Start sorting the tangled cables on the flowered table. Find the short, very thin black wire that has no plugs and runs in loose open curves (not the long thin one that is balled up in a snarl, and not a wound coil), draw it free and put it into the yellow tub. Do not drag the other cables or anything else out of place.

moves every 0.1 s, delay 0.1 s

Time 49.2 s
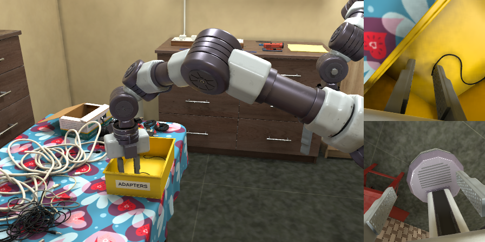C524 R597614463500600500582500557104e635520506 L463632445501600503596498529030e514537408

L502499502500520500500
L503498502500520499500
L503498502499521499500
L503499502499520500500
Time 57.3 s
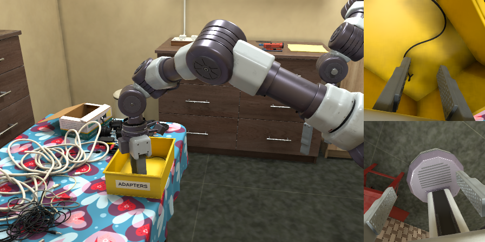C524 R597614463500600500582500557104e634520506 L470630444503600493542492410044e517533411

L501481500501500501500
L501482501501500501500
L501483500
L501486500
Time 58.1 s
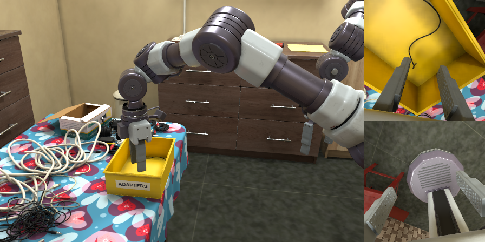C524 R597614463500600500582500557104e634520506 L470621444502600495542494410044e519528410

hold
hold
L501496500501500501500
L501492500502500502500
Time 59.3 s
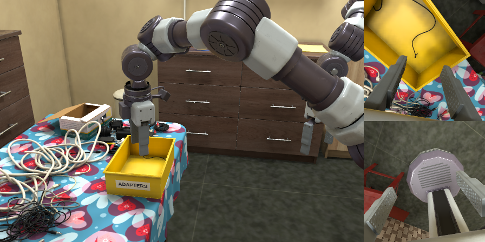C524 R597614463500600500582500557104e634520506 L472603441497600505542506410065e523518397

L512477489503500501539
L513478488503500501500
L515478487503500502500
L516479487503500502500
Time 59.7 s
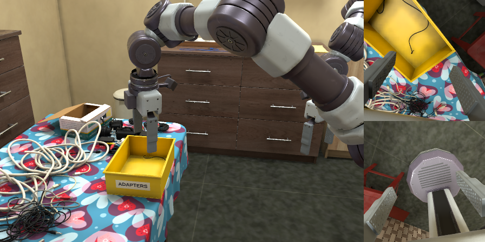C524 R597614463500600500582500557104e634520506 L477594437495599509542510410101e526514386

L515480487503500501500
L513483488503500501500
L511487491503500501500
L508492494503500501500
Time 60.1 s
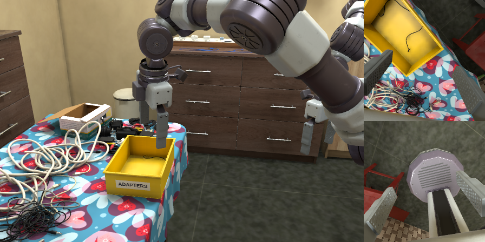C524 R597614463500600500582500557104e634521506 L482587432493599514542515410104e529512375

hold
L502498500
hold
hold
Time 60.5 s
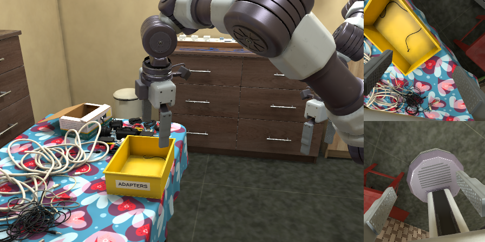C524 R597614463500600500582500557104e634521506 L482587432493599515542517411104e530512373

hold
L502499499
hold
hold
hold
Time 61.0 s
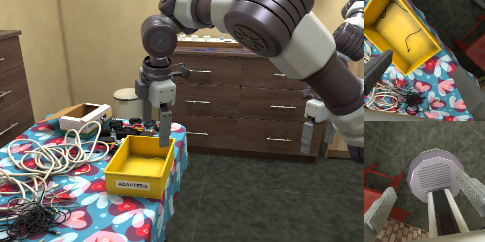C524 R597614463500600500582500557104e634520506 L482587432493599515542517411104e530512373

hold
hold
hold
hold
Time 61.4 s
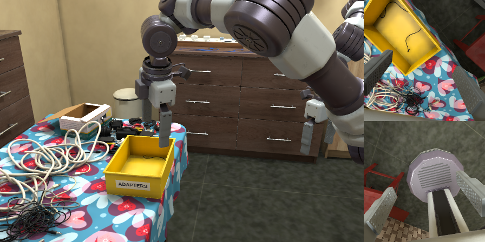C524 R597614463500600500582500557104e634520506 L482587432493599515542517411104e530512373

hold
hold
hold
hold
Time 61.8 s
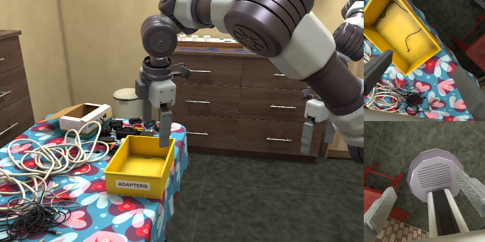C524 R597614463500600500582500557104e634520506 L482587432493599515542517411104e530512373

done
